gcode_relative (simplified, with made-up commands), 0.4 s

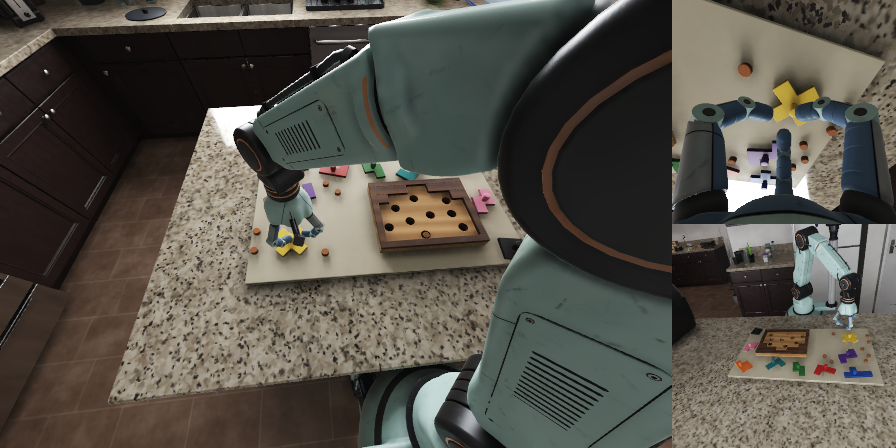R 327 264 87, -2 -1 -100, 29 96 -1, 28, tips 0 -22 132, 19 11 133, -19 11 133. Base. Camera 44 202 554, 54 -6 -84, -11 -99 0

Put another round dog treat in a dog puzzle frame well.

G91 G1 X1.7 Y91.4 Z-15.8 A-0.3 B-1.0 C3.7 S28.6
